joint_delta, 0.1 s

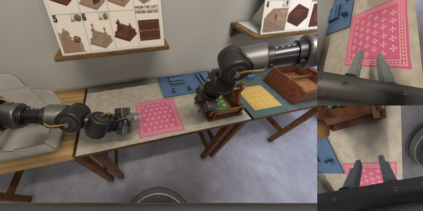R joints 107 30 -117 117 -61 -10 70, 525 -194 114, 27 7 -96, -93 -22 -28, 37. L joints 72 45 -102 131 -19 -47 38, 479 100 82, 57 -54 -62, -77 -7 -64, 30. Torso joints 707. Base. Head 0 50. Camera 128 0 598, 64 0 -77, 0 -100 0

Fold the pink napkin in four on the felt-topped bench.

R462408509370497585477497 L585472471461384599696500
